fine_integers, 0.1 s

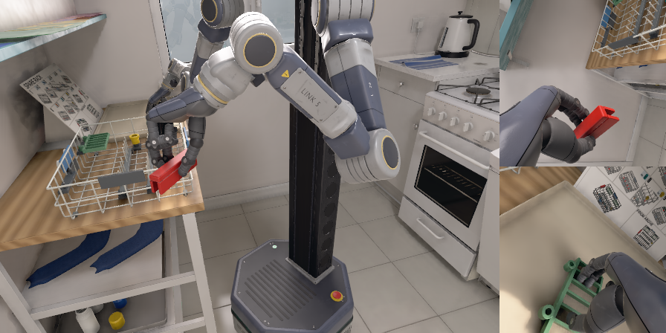R 152 -695 841, 0 0 -100, 91 -41 0, 47, tips 15 16 125, 23 78 125, 6 78 125, -10 40 66, -21 39 60. L 478 190 1080, 35 8 -93, -48 87 -11, 15, tips 16 -31 124, 25 -59 126, 6 -61 125, -10 -43 56, -22 -41 51. Base. Camera 648 627 1328, -52 -69 -50, -78 62 -6
15191,-69538,84116,26348,17109,-29,4659,1513,1595,12453,2340,7757,12549,609,7750,12491,-955,4001,6631,-2144,3907,5999,47824,18958,107959,-7152,26811,-243,1459,1580,-3052,12446,2455,-5933,12595,635,-6088,12521,-1004,-4255,5596,-2169,-4148,5130,0,0,0

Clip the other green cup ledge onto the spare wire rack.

15215,-69475,83947,26305,17080,59,4154,1513,1995,12453,2340,7357,12549,609,7350,12591,-955,4002,6638,-2045,3906,5956,47833,18933,107971,-7153,26805,-256,0,1922,-5252,11653,2165,-4561,12088,580,-5356,12212,-1016,-4280,5560,-2113,-4104,5175,5,7,1
